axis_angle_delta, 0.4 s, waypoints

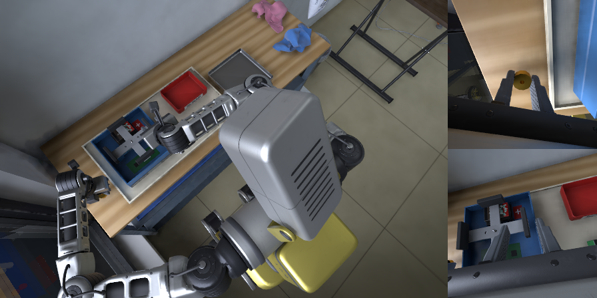R 506 111 976, 71 6 -70, 8 -100 0, 44. L 461 385 833, 0 0 -100, -32 -95 0, 27. Base. Camera 112 178 1746, 22 -25 -94, -63 -78 6

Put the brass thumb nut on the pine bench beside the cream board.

right position: 1.9 0.0 -2.4; rotation: 0.23 -0.90 -0.36 0.6; gripper: 4.0
left position: 0.0 0.0 0.0; rotation: -0.08 0.58 0.81 0.1; gripper: 0.0
base: 0.0 0.0 0.0
